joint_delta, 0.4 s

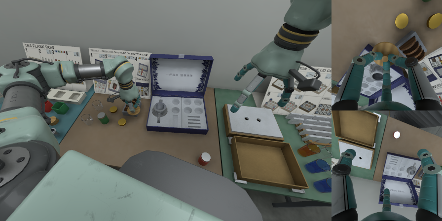R joints 107 29 -83 106 -115 125 126, 441 -105 411, 0 0 -100, 0 100 0, 142, tips 0 -82 147, 71 41 147, -71 41 147. L joints 74 63 -88 109 -130 97 107, 436 351 150, -1 0 -100, 0 100 0, 10, tips 0 11 146, 16 -9 146, -8 -5 146. Torso joints 462. Base. Head 22 52. Camera 96 29 690, 56 23 -80, 37 -93 0

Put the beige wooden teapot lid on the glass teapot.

R500500500501500500501500 L522359504389491532512490t501491495i489510494m509505495 B500500500 E501500
